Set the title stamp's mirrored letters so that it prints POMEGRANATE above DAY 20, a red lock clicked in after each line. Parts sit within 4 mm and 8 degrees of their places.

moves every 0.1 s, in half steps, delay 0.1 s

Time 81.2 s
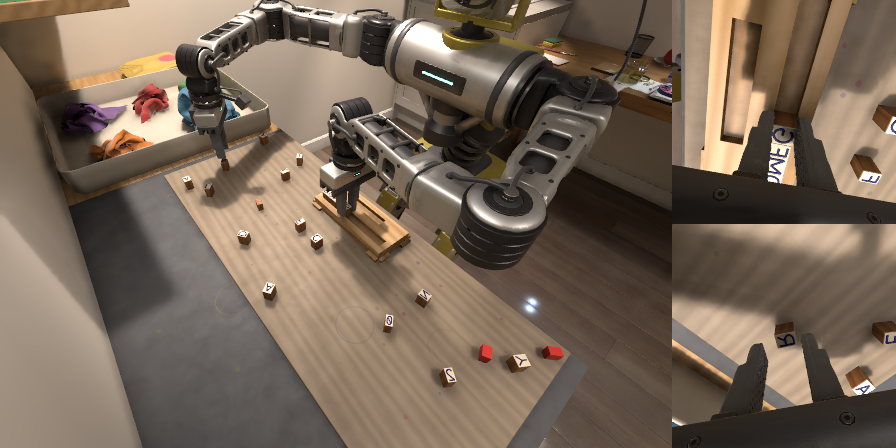C546 R429614418500600501508501400031e460555483 L508619371500600500422500438019e546564310

hold
hold
L497500503
hold
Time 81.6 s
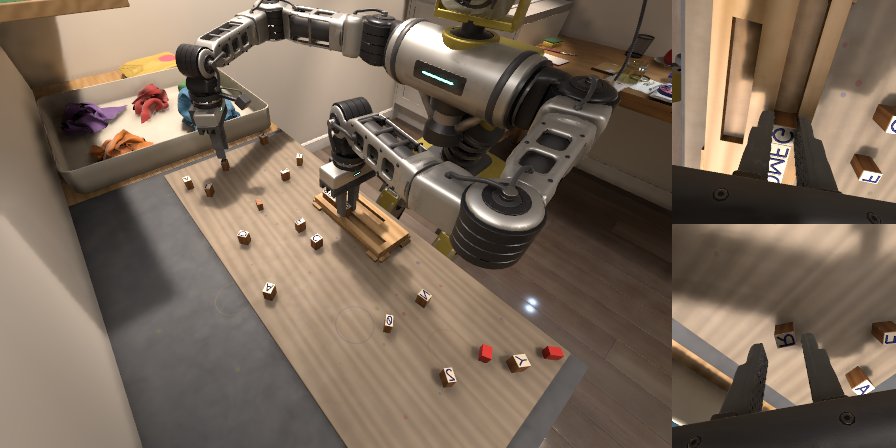C546 R429614418500600501508501400031e460555483 L508619371501600500422500438019e546564310

L500500500500500500500
hold
hold
L499500502502500501500
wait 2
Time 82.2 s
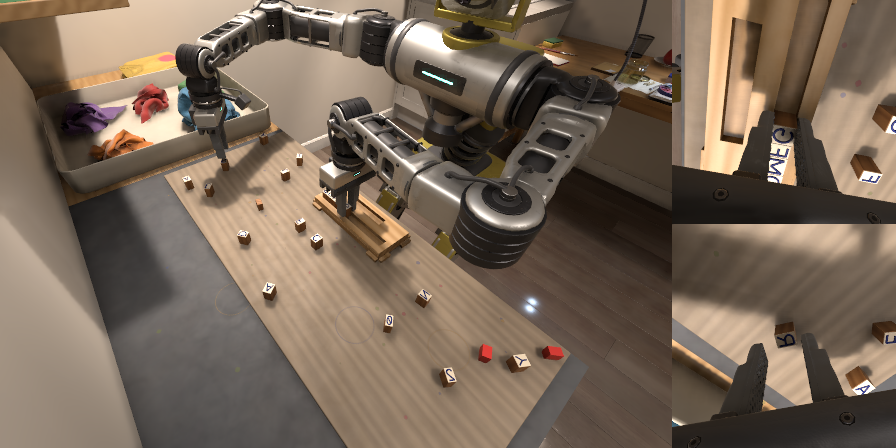C546 R429614418500600501508501400031e460555483 L508619371501600500422500438019e546564310

L499500502502500501514
L499498502502500501508
L502488501
L504474498
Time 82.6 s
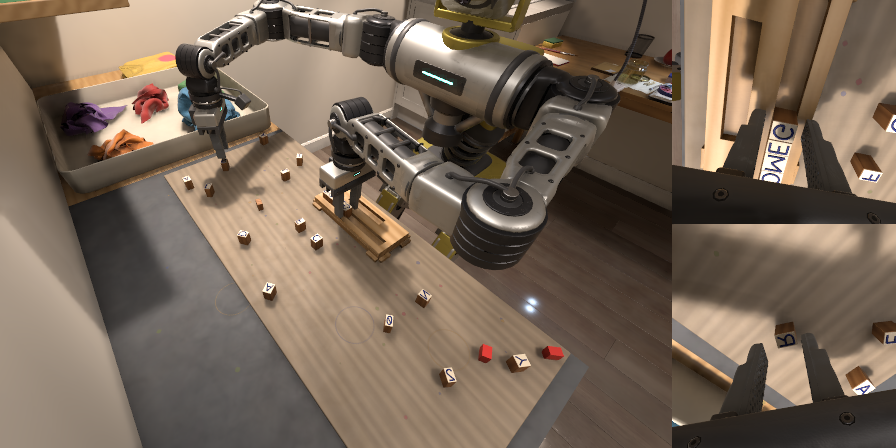C546 R429614418500600501508501400031e460555483 L508619371500600500422500438027e546564310

L508464488500508500500
L514462478500518500500
L521472466500528500500
L526486459500534500500
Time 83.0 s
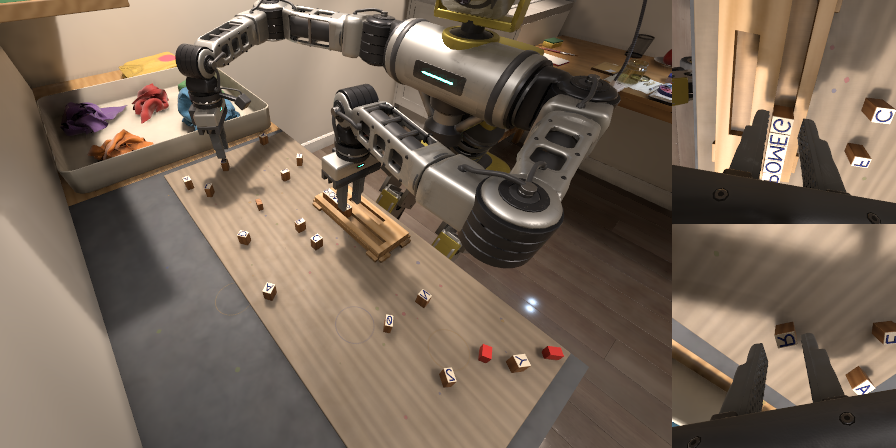C546 R429614418500600501508501400031e460555483 L509612369500600500418500443027e549560308

L526494457500536500500
L527498455500536500504
L527500455500536500500
L528500458500534500500
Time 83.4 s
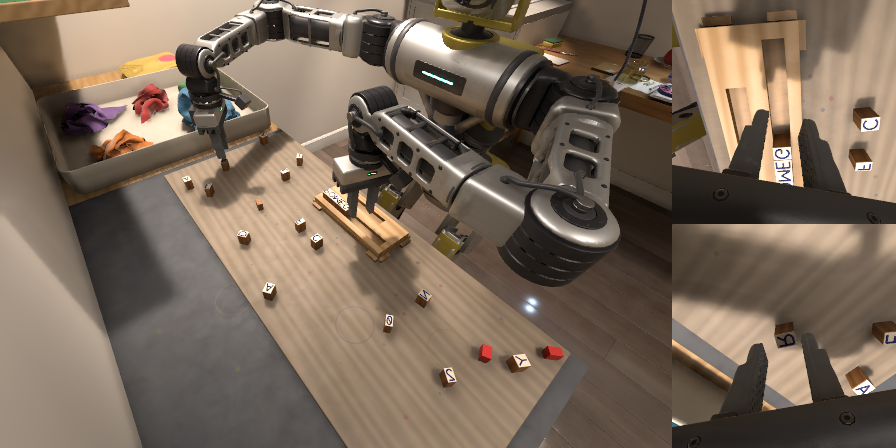C546 R429614418500600500508501400031e460555483 L515610359499600501406500467031e558560301

L528500458498534499500
L527502455498536499500
L527502455500536500500
L526500457500536500500
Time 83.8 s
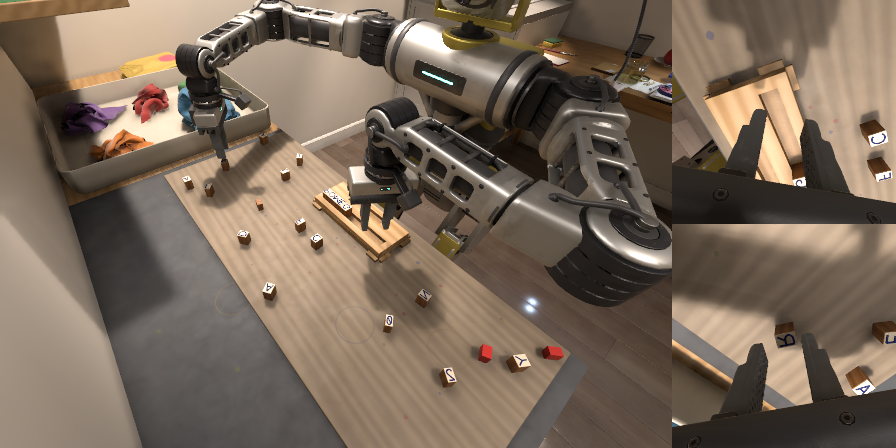C546 R429614418500600500508500400031e460555483 L521610349500600500400500494031e569560296

L526500457500536500500
L528500458500536500500
L529500456499536502500
L529500456499536502500e555492494
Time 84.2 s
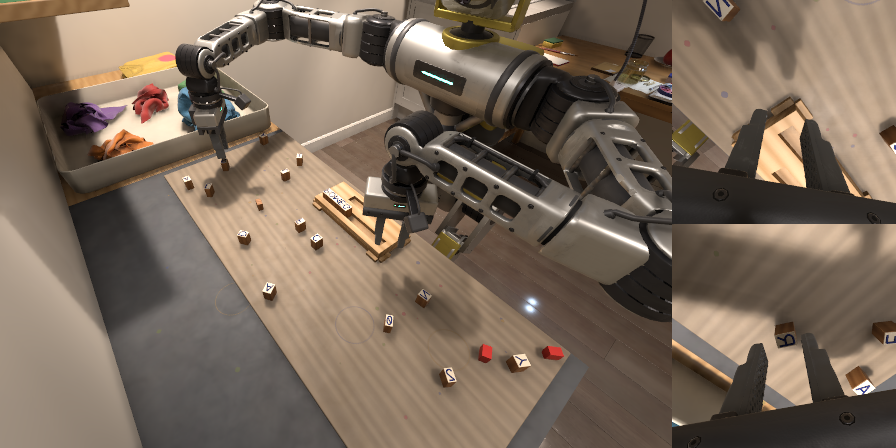C546 R429614418500600500508501400031e460555483 L527610340500600501402499521031e582560292

L526500457498536499500
L527500455498536499500
L529502456500534500500
L528504458500534500500
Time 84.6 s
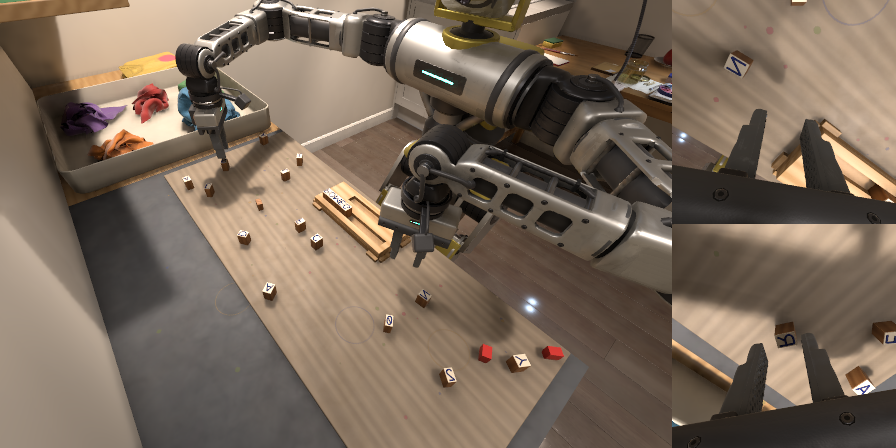C546 R429614418500600500508501400031e460555483 L533610330500600500412499547031e594559291

L526508457500536500500
L525512458500534500500
L517518470500524500500
L509524486498512499500
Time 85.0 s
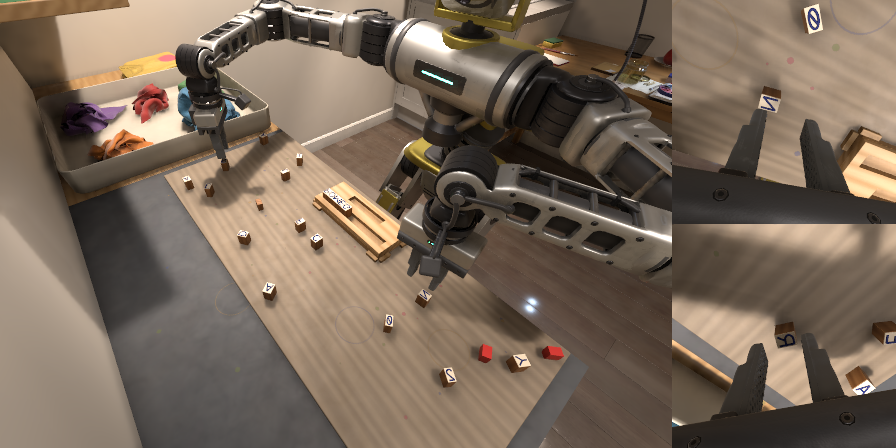C546 R429614418500600501508501400031e460555483 L539612320499600501427499568031e606560291

L502516494
L501506498500502500500
hold
hold
